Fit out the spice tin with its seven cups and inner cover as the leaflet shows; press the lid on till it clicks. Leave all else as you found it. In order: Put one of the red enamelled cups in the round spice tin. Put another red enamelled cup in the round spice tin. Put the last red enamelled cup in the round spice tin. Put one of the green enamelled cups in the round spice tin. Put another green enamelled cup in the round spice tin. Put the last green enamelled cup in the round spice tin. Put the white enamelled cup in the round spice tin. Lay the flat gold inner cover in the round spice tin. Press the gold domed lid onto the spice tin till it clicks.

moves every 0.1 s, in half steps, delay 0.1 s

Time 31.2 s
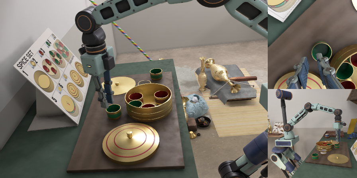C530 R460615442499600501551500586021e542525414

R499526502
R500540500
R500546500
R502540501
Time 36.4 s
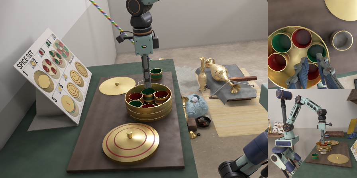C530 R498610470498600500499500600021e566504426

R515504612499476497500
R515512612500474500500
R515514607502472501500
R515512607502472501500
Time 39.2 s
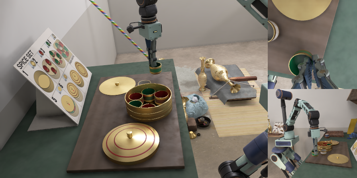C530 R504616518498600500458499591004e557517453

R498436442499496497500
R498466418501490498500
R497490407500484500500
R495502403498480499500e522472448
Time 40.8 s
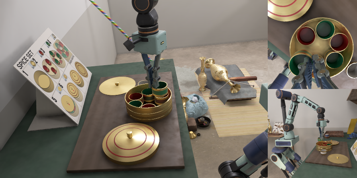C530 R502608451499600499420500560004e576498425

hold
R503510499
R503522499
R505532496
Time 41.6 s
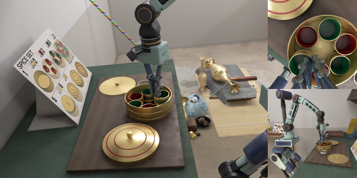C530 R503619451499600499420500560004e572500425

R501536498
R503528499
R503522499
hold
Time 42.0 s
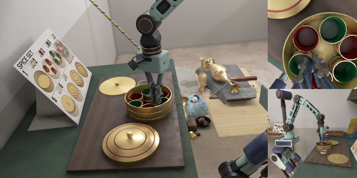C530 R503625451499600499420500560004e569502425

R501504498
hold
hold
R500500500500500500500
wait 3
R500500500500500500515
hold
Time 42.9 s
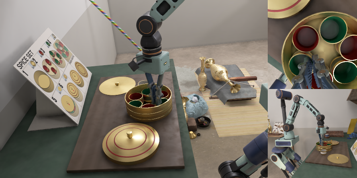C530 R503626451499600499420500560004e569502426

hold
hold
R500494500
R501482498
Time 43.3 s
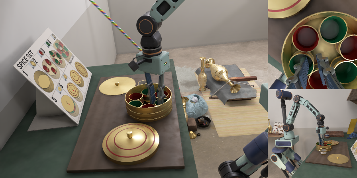C530 R503626451499600499420500560021e569502426

R500462500
R497436505500504500500
R492430526501508498485
R483452559501512498500
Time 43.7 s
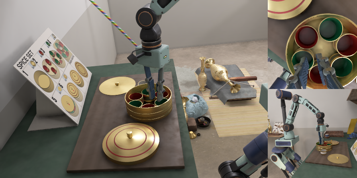C530 R503618451499600499421500561021e573500425

R476486587498514499500
R472506599498516499500
R473512597500516500500
R474516591502516501500
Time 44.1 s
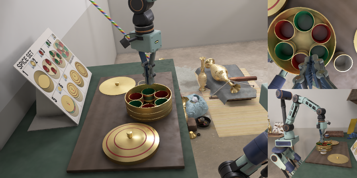C530 R498612467499600499428501569002e568503431

R477514581502514501500
R483512564502512501500
R489506540502510501500
R495502518
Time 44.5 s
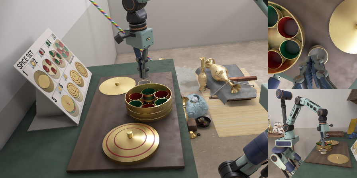C530 R493615485500600499435501576002e560510438

hold
hold
hold
R502520501
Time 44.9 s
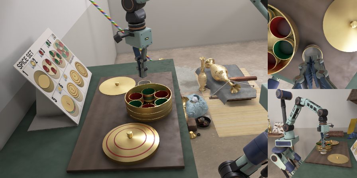C530 R493615487499600499437500578002e559511439

R503542502
R503558502
R499558502
R500548500
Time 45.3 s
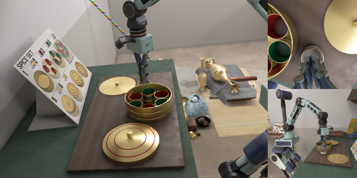C530 R493624487499600499437500578002e555514441

R500532500499500502517
R502516501
R502508501
R500504500
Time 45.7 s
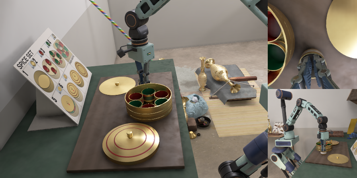C530 R493630488498600499437500578015e554515442

hold
hold
R501492498e499500490
R501478498e504494489
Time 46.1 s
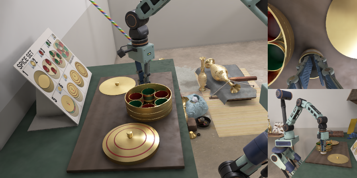C530 R493630488498600499437500578016e554515442

R500446500
R501422498500502500500
R502412480500508500500
R502420460501512498500
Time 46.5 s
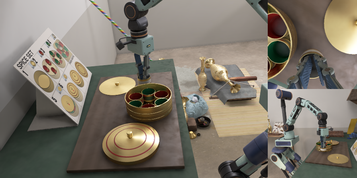C530 R493620487498600499437500578016e558512439

R505452430501516498500
R508488404498518499500
R510506393498518499500
R508510399500518500500
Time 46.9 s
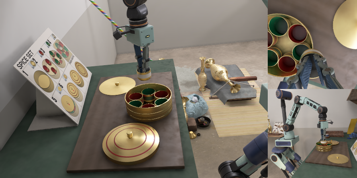C530 R495609470498600499448500586016e567504429

R506510423500516500500
R504508445498512499500
R501504473498506499500
hold
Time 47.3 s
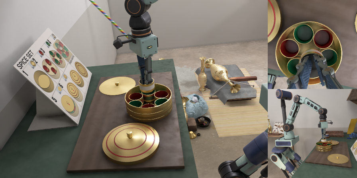C530 R496611456498600500457499590016e569502424

hold
hold
hold
R500510500
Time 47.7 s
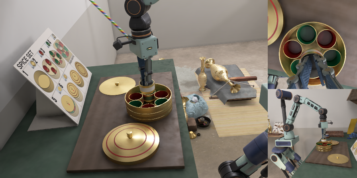C530 R496611455499600499458500591016e569502424

R502524501
R501536503
R501540503
R500542500
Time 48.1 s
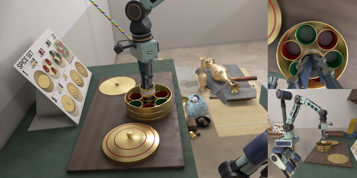C530 R496617455499600499458500591016e566504424

R498540499
R500538500
R500536500
R500530500
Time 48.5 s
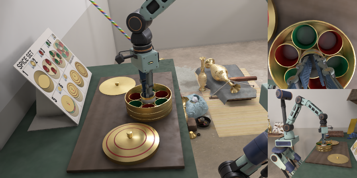C530 R496625455499600499458500591016e563506425

R501522498
R501510498
hold
hold
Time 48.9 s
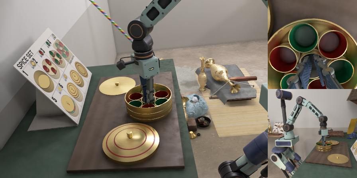C530 R496629455498600499458500591016e561507425

R500502500500500500491
R500502500500500500491
R500502500500500500491
R500502500500500500493
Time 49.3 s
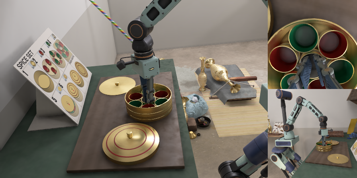C530 R496629455498600499458500591008e561507425

hold
hold
R500490500
R500472500
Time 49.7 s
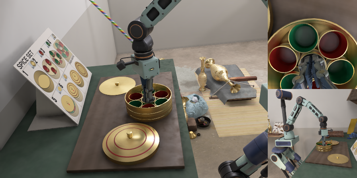C530 R496629455498600499458500591002e561507425

R500446500
R499420502500502500500e531480490
R487420518501504498500
R468442549501506498500
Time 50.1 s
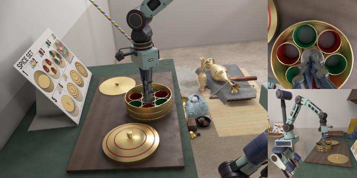C530 R496619455498600499458500591002e566504424

R452474574498508499533
R443500585498510499500
R442514587500510500500
R441518588502512501500
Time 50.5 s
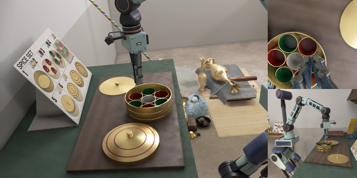C530 R487611468499600499463501593010e559509429

R441518588502512501500
R441518588502512501500
R441518588501510503500
R443516585501510503500
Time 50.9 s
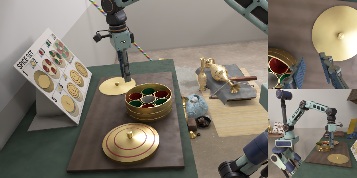C530 R474614488500600500472500596035e546523441

R452514574501510503500
R462512555501508503500
R478506531501506503500
R490502513
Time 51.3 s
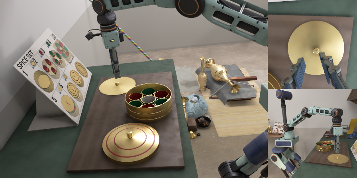C530 R464617503499600499478501598035e538543454

hold
hold
hold
R498514499
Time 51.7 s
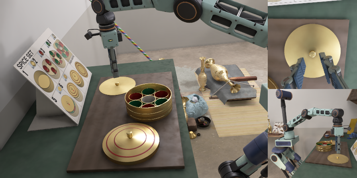C530 R463618505498600500479500598035e537545456

R498530499
R498544499
R500548500
R501542498
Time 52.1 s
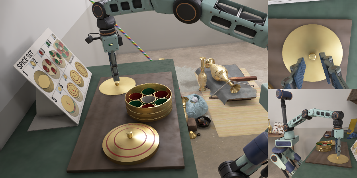C530 R463623505498600500479500598035e536546456

R500530500500500500464
R500514500
R500506500
hold
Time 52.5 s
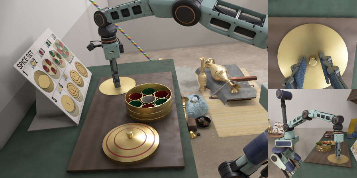C530 R463630505499600500479500598028e536548456

hold
hold
hold
R499484502
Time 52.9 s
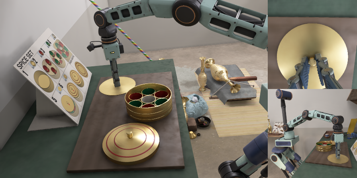C530 R463630504498600500479500598016e536548456

R499464502
R500434500
R504414497
R514414483
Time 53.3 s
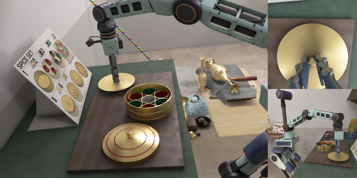C530 R462623505498600500479500598016e537546456

R529430466
R544460442e530410434
R556488426e539406423
R560502417
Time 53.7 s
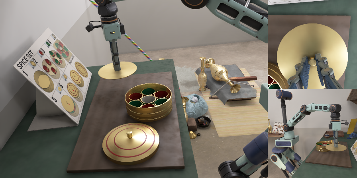C530 R468608498498600500479500598016e542531448

R561502420
R562504418
R560504417
R559504419
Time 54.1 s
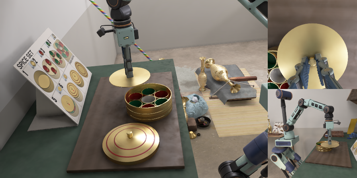C530 R481609480497600500479499598016e554514433

R557504424
R544504442
R530502462
R515502481
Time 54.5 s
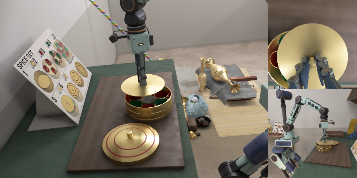C530 R493610464498600500479499598016e565504425

hold
hold
hold
R501500487
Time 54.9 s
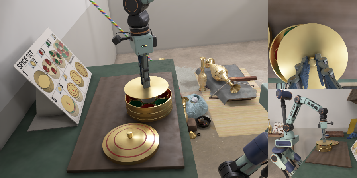C530 R495611461498600500479500598016e567503425

R503502474
R506502469
R505502471
R503508483
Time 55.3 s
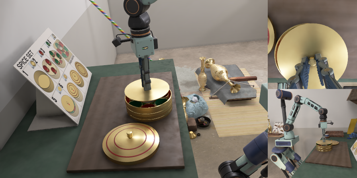C530 R495611457498600500479500598016e568503423

R500516496
R500522500
R500522500
R500522500
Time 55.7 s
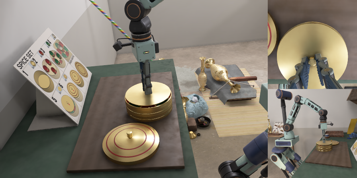C530 R496615455499600500479500598016e567503423

R500522500
R500522500
R500518500
R502510501
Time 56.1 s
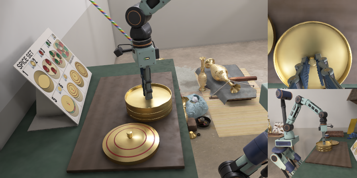C530 R496620455498600500479500598016e565504423

hold
hold
R500500500
hold
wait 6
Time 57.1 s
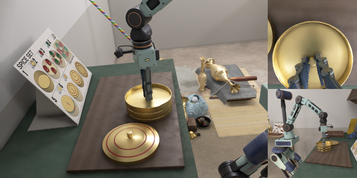C530 R496620455498600500479500598016e565504423

R500500500500500500519
hold
hold
hold
hold
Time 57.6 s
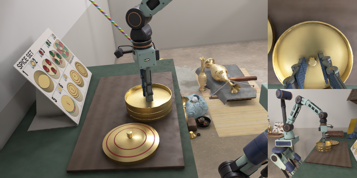C530 R496620455498600500479500598036e565504423

hold
R500496500
R500482500
R498466495
R488452468
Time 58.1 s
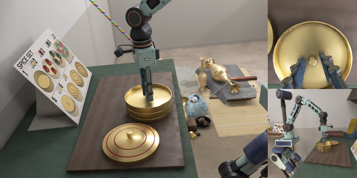C530 R496618455498600500479500598035e567503423

R478448437
R469470412
R466498401
R463510394
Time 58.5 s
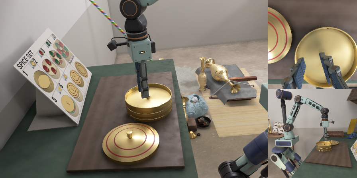C530 R491609443498600500479500598035e569502419

R463510394
R461508393
R465508403
R474506424
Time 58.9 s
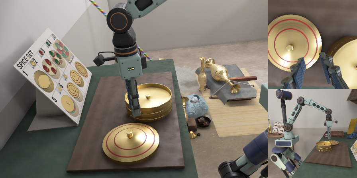C530 R482612417499600500479500598035e563507409

R483504449
R491502475
hold
hold
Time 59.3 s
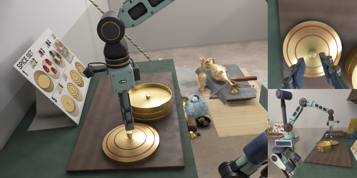C530 R479612408499600500479500598035e561508406

R499502502
R497514501
R497528501
R499540502
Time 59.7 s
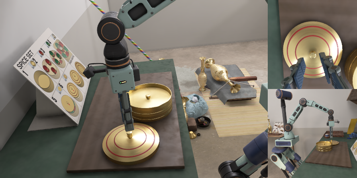C530 R479614408498600500479500598035e560509406

R499546502
R500540500
R500526500500500500464
R502512501
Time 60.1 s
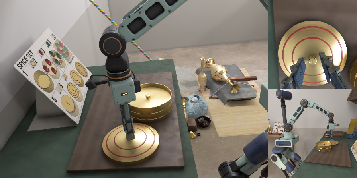C530 R478622408499600500479500598035e557511406

R500506500
hold
hold
hold
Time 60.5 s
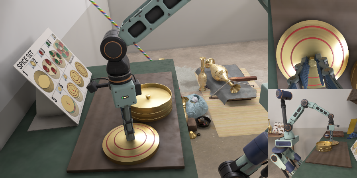C530 R479624408499600500479500598017e557512406

hold
R500484500
R500462500
R499432502e522484498
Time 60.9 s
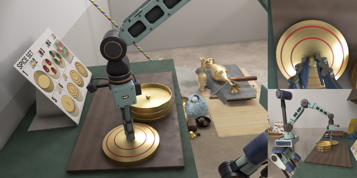C530 R479623408499600500479500598016e557512406

R502414505
R511416522
R523432549
R532464573
